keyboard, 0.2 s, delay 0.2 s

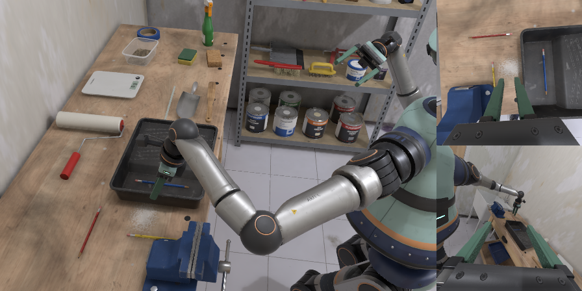R 417 618 1033, -74 12 -66, -64 -42 64, 80. L -139 796 698, -35 93 5, 11 -1 99, 22. Camera 925, 2 67 74, 100 -4 0

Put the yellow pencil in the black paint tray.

L> f14 s17
